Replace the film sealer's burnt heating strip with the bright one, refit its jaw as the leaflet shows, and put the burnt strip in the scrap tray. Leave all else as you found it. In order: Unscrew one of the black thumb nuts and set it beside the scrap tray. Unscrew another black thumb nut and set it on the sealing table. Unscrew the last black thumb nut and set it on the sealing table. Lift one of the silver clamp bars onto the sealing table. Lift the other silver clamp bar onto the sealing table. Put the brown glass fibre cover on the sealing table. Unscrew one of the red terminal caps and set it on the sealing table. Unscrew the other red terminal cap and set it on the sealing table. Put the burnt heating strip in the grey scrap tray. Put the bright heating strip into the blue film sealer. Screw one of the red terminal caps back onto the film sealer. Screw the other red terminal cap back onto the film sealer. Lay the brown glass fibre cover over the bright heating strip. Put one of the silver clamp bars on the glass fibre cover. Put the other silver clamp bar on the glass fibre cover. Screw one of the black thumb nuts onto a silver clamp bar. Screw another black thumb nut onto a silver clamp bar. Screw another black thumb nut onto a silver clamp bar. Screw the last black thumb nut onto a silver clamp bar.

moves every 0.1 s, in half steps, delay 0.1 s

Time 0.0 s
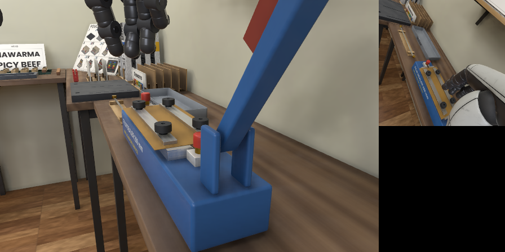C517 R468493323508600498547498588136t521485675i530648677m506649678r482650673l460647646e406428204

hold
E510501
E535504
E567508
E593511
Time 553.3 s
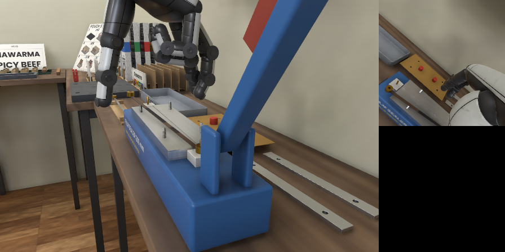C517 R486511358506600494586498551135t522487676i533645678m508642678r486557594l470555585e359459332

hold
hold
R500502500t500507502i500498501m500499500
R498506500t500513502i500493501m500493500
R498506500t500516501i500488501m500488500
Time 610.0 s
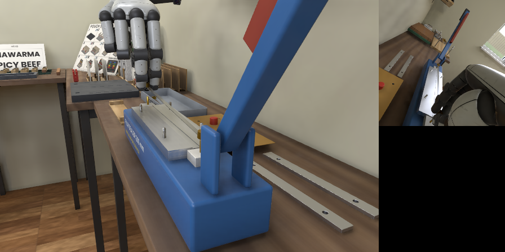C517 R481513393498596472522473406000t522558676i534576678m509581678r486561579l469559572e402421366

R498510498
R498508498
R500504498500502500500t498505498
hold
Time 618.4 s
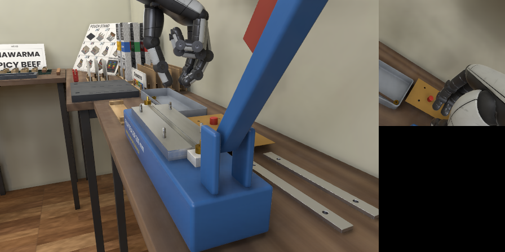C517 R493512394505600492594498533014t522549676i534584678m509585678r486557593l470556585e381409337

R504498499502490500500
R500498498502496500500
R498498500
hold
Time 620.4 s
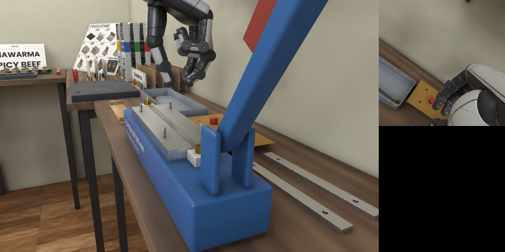C517 R494511394505600494592498539014t522549676i534584678m509585678r486557593l470556585e377422335

Re491542496
Re492540497
Re492540497
Re494540497
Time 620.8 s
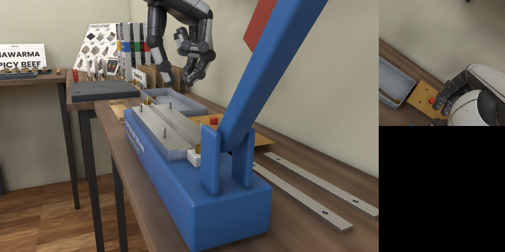C517 R494511394505600494592498539014t522549676i534584678m509585678r486557593l470556585e375431334

Re494540497
Re496540497
Re496540499
Re498540500
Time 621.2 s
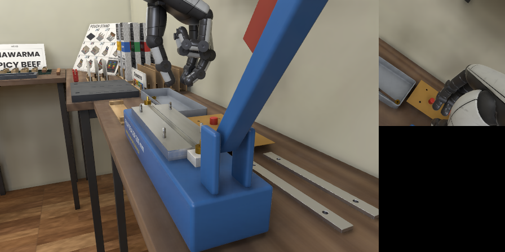C517 R494511394505600494592498539014t522549676i534584678m509585678r486557593l470556585e374439333

Re498540500
Re498542500
Re500542500
Re500542500
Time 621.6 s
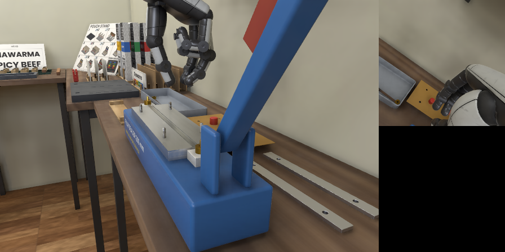C517 R494511394505600494592498539014t522549676i534584678m509585678r486557593l470556585e373448333

Re502534500
Re502524500
R500500498e502518500
Re502516500
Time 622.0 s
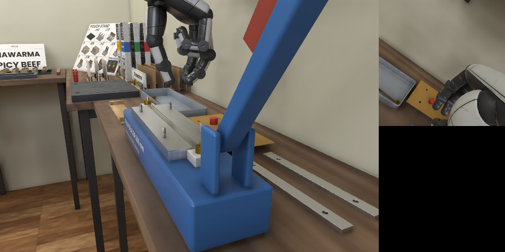C517 R494511394505600494592498539014t522549676i534584678m509585678r486557593l470556585e373456333

hold
hold
hold
hold
Ri500501500
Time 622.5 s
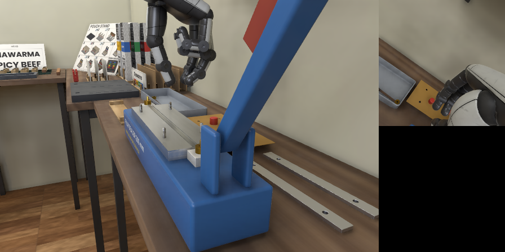C517 R494511394505600494592498539014t522549676i534584678m509585678r486557593l470556585e373458333

R498500500t499492502i499512503m500494496
Rt499472504i499533505m498480477
Rt500454502i496547502m499476451
Rt501452498i491547496m502485445
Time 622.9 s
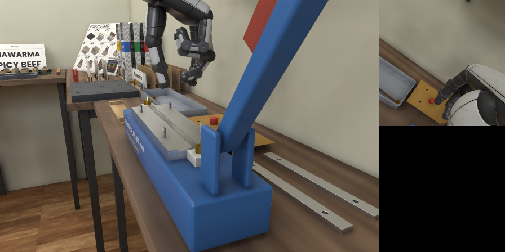C517 R494511394505600494592498539038t521529680i533609683m506568660r486557593l470556585e373458333

Rt500464495i492530494m501498461
Rt500481496i492513496m500501482
Rm500501493
Rm500502495
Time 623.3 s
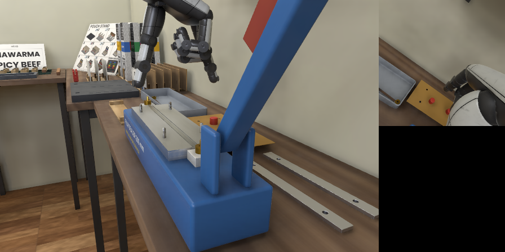C517 R494511394505600494592498539097t521485675i522647677m508560609r486557593l470556585e373458333

Ri500501500
hold
hold
R504502501t500506501i500499500
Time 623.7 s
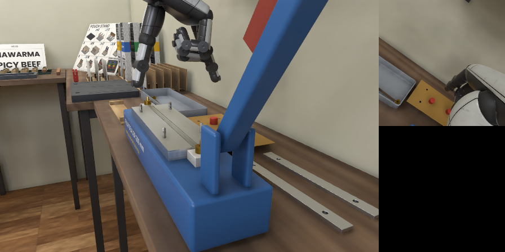C517 R494511394505600494592498539100t521484675i522649676m508562605r486557593l470556585e373458333

R508504501t500511502i500494502
R513506505t500515501i500489502
R517506505t500513500i500485501
R521510508t500510500i500488500
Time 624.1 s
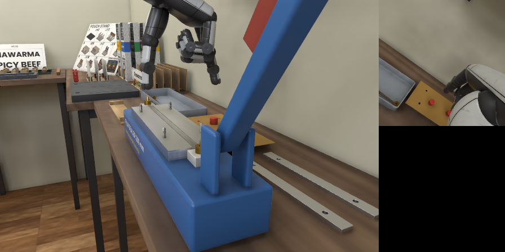C517 R496512395505600494592498539080t522499677i522638679m508562605r486557593l470556585e375458334

R523512508t500511500i500491500
R523514508t500513500i500489500
R521516508t500512500i500489500
R521520508t500510500i500490500
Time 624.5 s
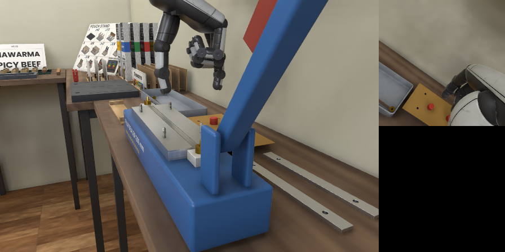C517 R501515397504600493592499539057t522514677i522623678m508562605r486557593l470556585e380458336

R521520508t500509500i500489500
R519522506t500509500i500489500
R518524503t500509500i500488500
R513524505t500509500i500488500
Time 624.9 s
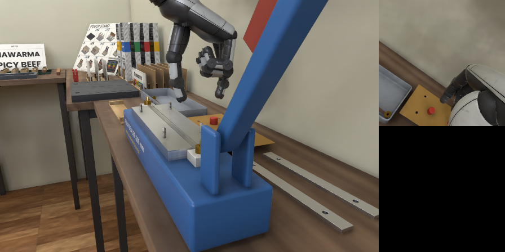C517 R506520399504600493592499539039t522525677i522609678m508562605r486557593l470556585e384459338

R511524504t500510500i500487500
R514524503t500510500i499494500
R516524501t500504500i499494500
R518518503t500504500
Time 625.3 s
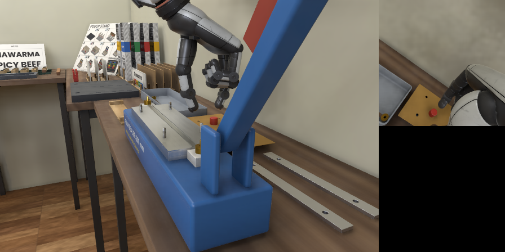C517 R509526400504600493592499539020t522538677i522596679m509562605r486557593l470556585e388459340

R515510505t500502499i500494499
R512506502t500508498i501491498m500500497r499500498l501500497
R508504501t500501500i500499500m500500501r500500501l501500500
Rr500500501l500500501
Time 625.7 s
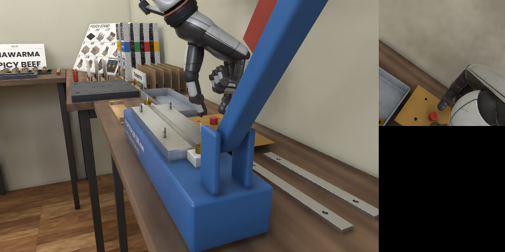C517 R512529401504600494592498539011t522543676i522588677m509562603r486557592l470556583e391460341

R500500500m500500502
hold
hold
R498502500500500498500
R496506499501500496500
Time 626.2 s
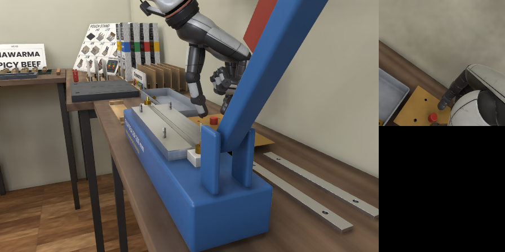C517 R513529401505600494592498539015t522541677i522592678m509562605r486557594l470556585e392460341

R496506499503500494500
R498506500503500494500
R498506498501500494500
R498508498501500494500
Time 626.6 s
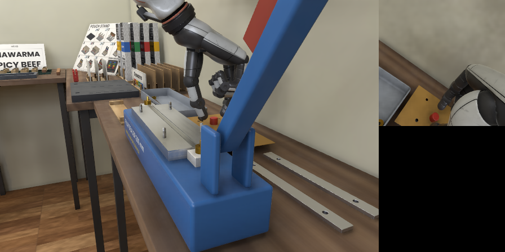C517 R512531401508600495592494539015t522541677i522592678m509562605r486557594l470556585e390460341

hold
R498502500
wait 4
R500500500
R500502500
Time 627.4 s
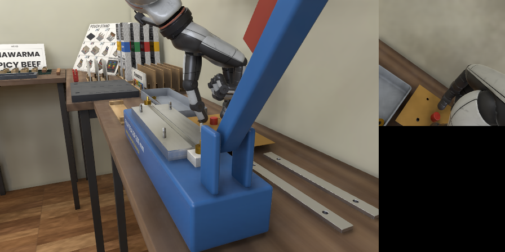C517 R512532401510599495592492539015t522541677i522592678m509562605r486557594l470556585e389460340

R498502500
hold
R498500498
R498502498
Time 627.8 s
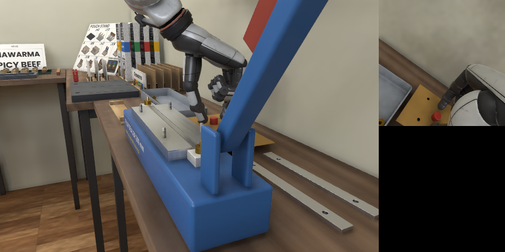C517 R512533401510599495592492539015t522541677i522592678m509562605r486557594l470556585e389460340

hold
R498498498
hold
hold
hold
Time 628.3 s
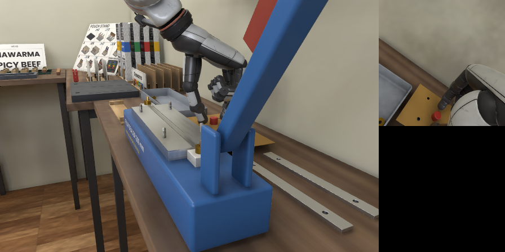C517 R512533401510599495592492539015t522541677i522592678m509562605r486557594l470556585e389460340

hold
Rt499500500
R498498500t500502500i500497500
Rt500506500i500494500
R500498500i500493500
R500498500t500505500i501493500
Rt500504500i501493500
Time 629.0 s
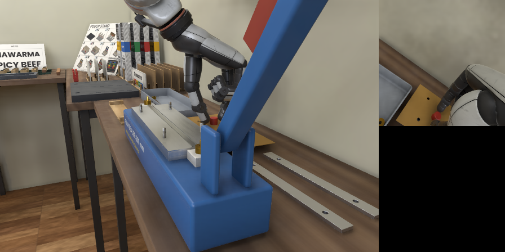C517 R512533401510599495592492539006t522546677i522585679m509562605r486557594l470556585e389460340

Rt500504500i501493500
Rt500503499i500495498m500500499l500500499
Rt500507497i501492496m500500496r500501496l500500497
Rt501512496i502489495m500499495r500500496l501500496
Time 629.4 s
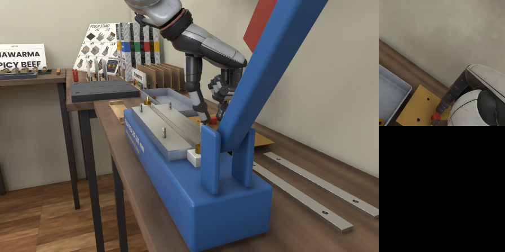C517 R512533401510599495592492539004t521547677i522582679m509562605r486557594l470556584e389460340

Rm500500495r500500496l501501496
Rm500500495r500500496l501501496
Ri501491497m500500496r500500496l501501497
Rm500500496r500501496l500501497
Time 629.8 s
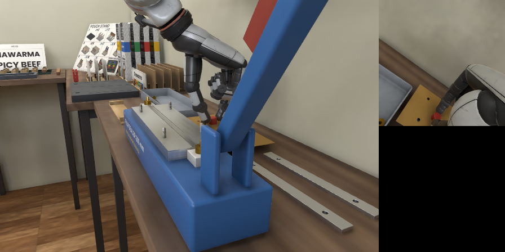C517 R512533401510599495592492539003t521547676i523581678m509562598r486557587l470557579e389460340

Rm500500496r500501496l500501497
Rm500500496r500501496l500501497
Rt501510498i501492498m500500497
Rt501504499i501497499m500500501r499500500l500500501
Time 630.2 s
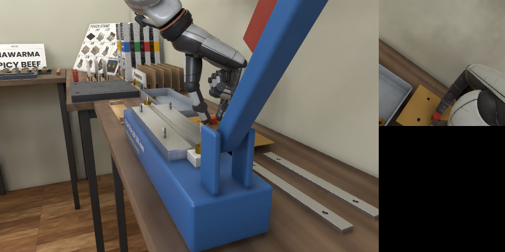C517 R512533401510599495592492539003t521547676i523581678m509562593r486558583l470558575e389460340

Rt500499500i500500499r500500502
Rt500498500i500501500m500500502
Rt500498500i499501500
Ri499501500
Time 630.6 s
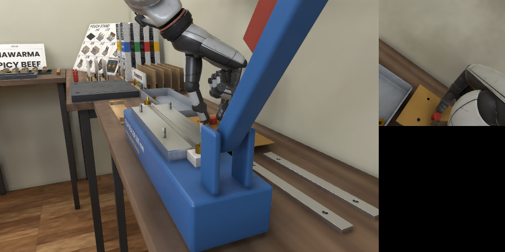C517 R512533401510599495592492539006t521545677i523583678m509562595r486558584l470558576e389460340

Ri500501500
Ri500501500
hold
R500500500499500504500i499503500m500500502r500499502l500499502
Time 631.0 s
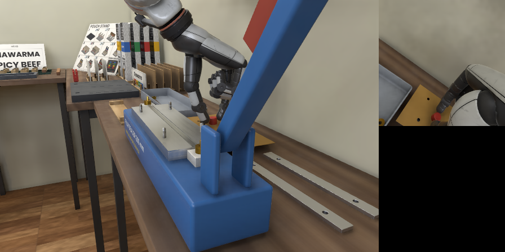C517 R512533401510599495592492539007t521544677i523583678m509562595r486558584l470558576e389460340

R500500500496500511500t500501500m500500503r500499506l501497504
Ri499503500m500501505r500499506l500498505
R500498500499500504500t500501500m500500503r499501504l500499505
Rm500500503r499500503
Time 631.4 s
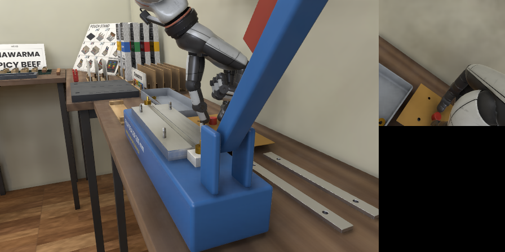C517 R512533402505600494592498539008t521545677i522586678m509563600r486557590l470556581e392460342

Rm499500503r500500503l500500502
Rm499500503l500500502
Rm500500503r500500501
hold
Rm500499502
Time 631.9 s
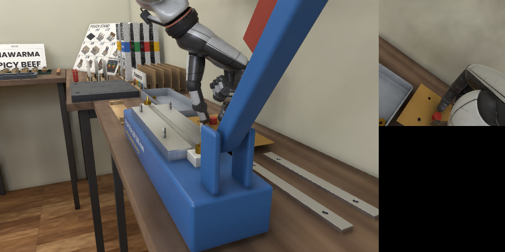C517 R513533402505600494592498539008t521545677i522587678m509562605r486557593l469555585e392461342

hold
R498500498
hold
R498502498
R498498498
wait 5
Rt500504500i500497500
Rt500505500i500496500
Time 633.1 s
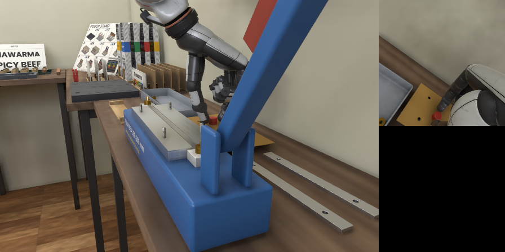C517 R512533401505600494592498539007t521546677i522587678m509562606r486557593l469555585e392461342

Rt500505500
Rt500501500i500499500
Rt501505498i501495498m500500498r500500499l501500498
Rt501509497i502491497m500499495r500500496l501501496
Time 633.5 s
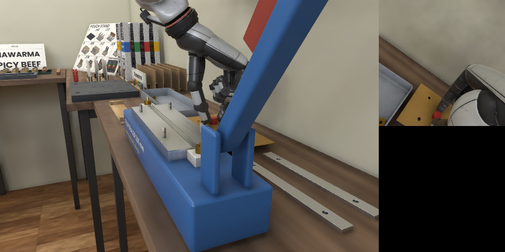C517 R512533402505600494592498539003t521549677i522585678m509562606r486557593l470555585e392461342

Rt501511497i502490497r500500496
Rm500500495r500500496l501501496
Ri501490497m500500495r500500496l500501497
Rm500500496r500501496l500501497
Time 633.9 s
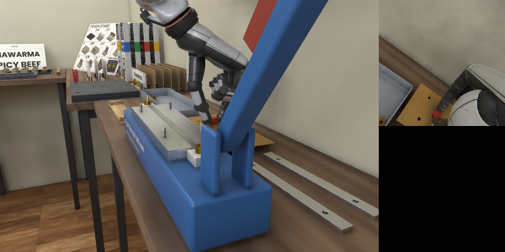C517 R512533402505600494592498539001t522550676i523584678m509561599r486557588l471557580e392461342

Rm500500496r500501496l500501497
Rm500500496r500501496l500501497
Rm500500496r500501496l500501497
R498496500m500501496r500501496l500501497
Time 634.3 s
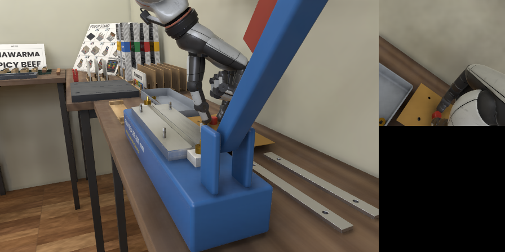C517 R512533402505600494592498539001t521550676i522584678m509561594r486558583l470558575e392461342

R498490500
R496480499m500502498r499502498l500501498
R489468496
R479462492
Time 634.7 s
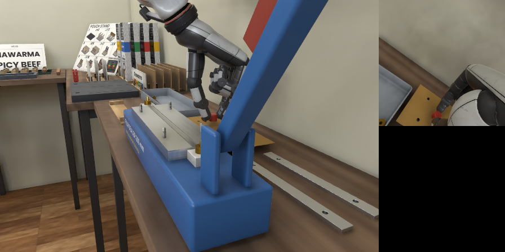C517 R512531402505600494592498539002t521550676i522584678m509563590r486560580l469560572e392460341

R468462486
R459464482
R455462481
R456464484
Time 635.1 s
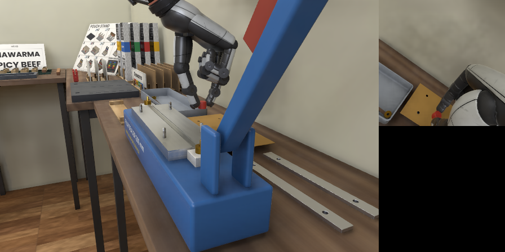C517 R505523399505600494592497539002t521550676i522584678m509564590r485560580l469560572e385459338

R459466482
R457466482
R453466481
R446474482
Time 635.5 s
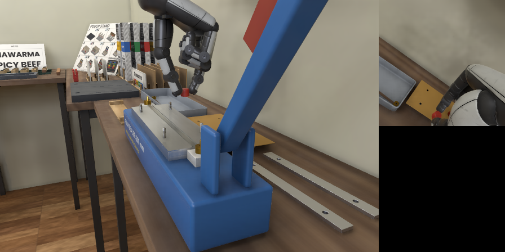C517 R496516395506600494592497539002t521550676i522584678m509564590r485560580l469560572e375458334

R445486480
R445498480
R453500481
R460498484
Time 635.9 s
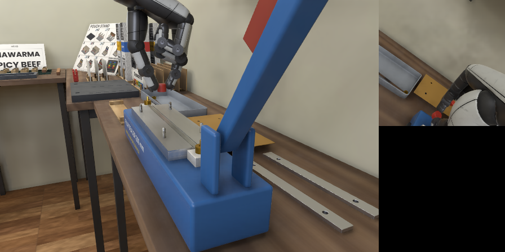C517 R484513391506600494592497539002t521550676i522584678m509564590r485560580l469560572e364458329

R474498489
R483500493
hold
hold
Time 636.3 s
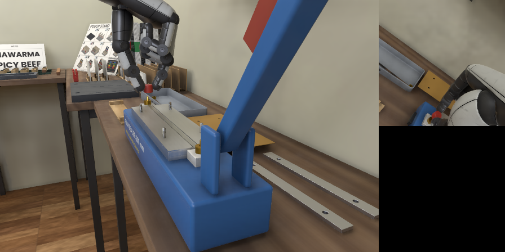C517 R479513389505600494592497539002t521550676i522584678m509564590r485560580l469560572e358459326

hold
hold
R498500500
R498502500
R498504500
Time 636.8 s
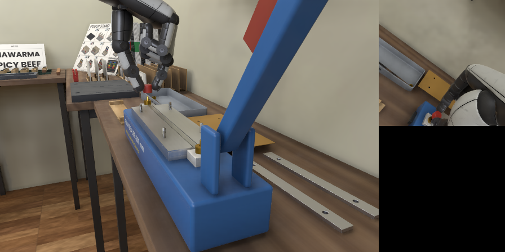C517 R479513389505600494592498539002t521550676i522584678m509564590r485560580l469560572e358459326

R500504498
hold
hold
hold
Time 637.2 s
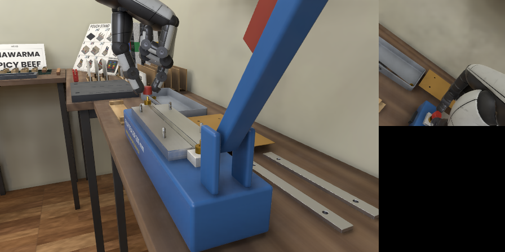C517 R479514389505600494592498539002t521550676i522584678m509564590r485560580l469560572e358459326

hold
R498500500
hold
R500500500
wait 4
R500500498
R501502496
hold
R500502498
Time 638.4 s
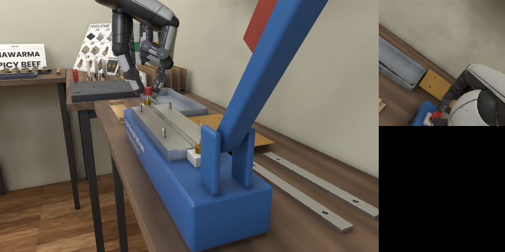C517 R479514389505600494592498539002t521550676i522584678m509564590r485560580l469560572e358459326

hold
R498504500
hold
R498502500
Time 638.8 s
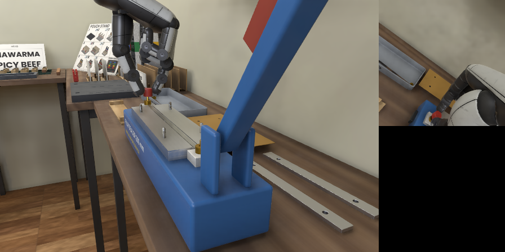C517 R479515388505600494592498539002t521550676i522584678m509564590r485560580l469560572e358459326

R498502498
hold
R500502500
hold
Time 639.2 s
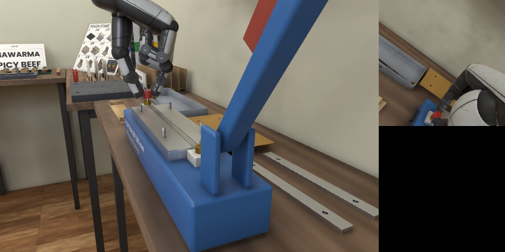C517 R478516388505600494592498539002t521550676i522584678m509564590r485560580l469560572e358459326

R500502500
R498502498
R498504498
hold
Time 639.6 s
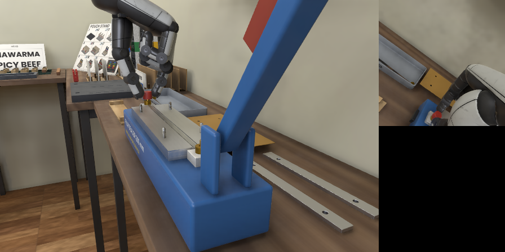C517 R478516388505600494592498539002t521550676i522584678m509564590r485560580l469560572e358459326

R500502500
R500502500
R498504500
hold
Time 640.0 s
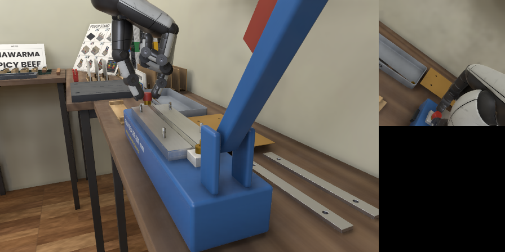C517 R479517388505600494592498539002t521550676i522584678m509564590r485560580l469560572e358459326

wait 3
R500502500
hold
R500504498
hold
hold
R500506500
hold
hold
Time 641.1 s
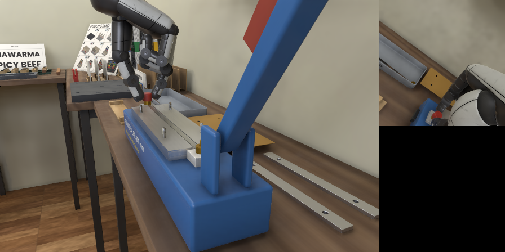C517 R478517388505600494592498539002t521550676i522584678m509564590r485560580l469560572e358459326

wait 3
R500502498
R500500498
R500498500
R500496500
Rt502510497m500501499
R498496500
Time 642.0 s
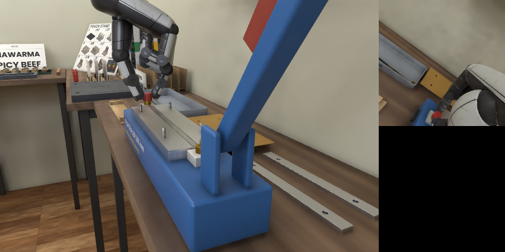C517 R479517388505600494592498539002t521550676i522584678m509564590r485560580l469560572e358459326

hold
hold
R500498498
hold
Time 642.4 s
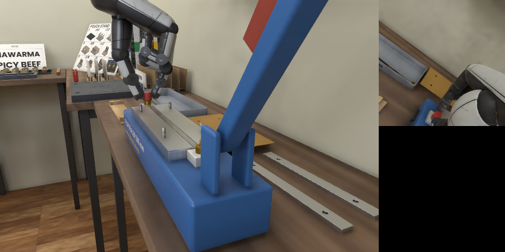C517 R478517389505600494592498539003t521550676i522584678m509565589r485560580l469560572e358459326

hold
hold
hold
Rt502515495i502485495
R500502500t503517494i503483494
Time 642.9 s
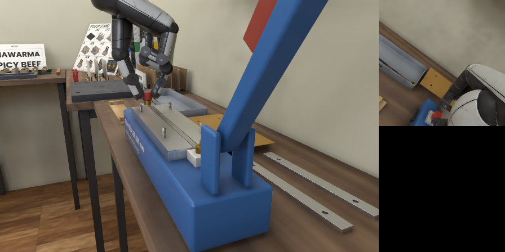C517 R478517388505600494592498539003t522550676i522584678m509565589r485560580l469560572e358459326

R500504500i503482494
R500506500
R500506498t502517495
R500506498
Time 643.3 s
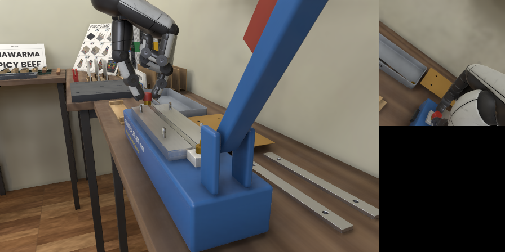C517 R479517388505600494592498539002t522550676i522583678m509564589r485560580l469560572e358459326

R500506498
R500508498
R500510500
R500510498
R500512498
